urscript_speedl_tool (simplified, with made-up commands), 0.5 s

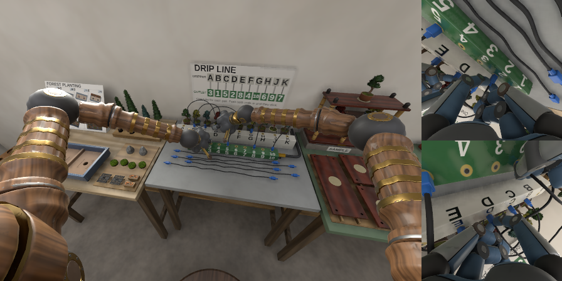R 42 605 773, -42 70 58, -41 -71 57, 0, tips 0 32 124, 11 7 176, 0 -27 67, -11 8 177. L -50 640 688, 14 69 71, -14 72 -68, 0, tips 0 -33 125, 10 -9 176, 0 27 67, -11 -10 176. Base. Camera 700, 0 68 73, 100 0 0

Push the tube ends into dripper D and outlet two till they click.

right: speedl(in_tool([0.000, 0.020, -0.010, 0.02, 0.01, 0.01]), a=5)
right: rq_move(255)
right: set_thumb([0.000, 0.000, 0.000])
right: set_index([0.000, 0.000, 0.000])
right: set_middle([0.000, 0.000, 0.000])
right: set_ring([0.000, 0.000, 0.000])
left: speedl(in_tool([-0.001, -0.023, -0.015, -0.04, 0.01, -0.01]), a=5)
left: rq_move(255)
left: set_thumb([0.000, 0.000, 0.000])
left: set_index([0.000, 0.000, 0.000])
left: set_middle([0.000, 0.000, 0.000])
left: set_ring([0.000, 0.000, 0.000])
set_base([0.000, 0.000, 0.000])
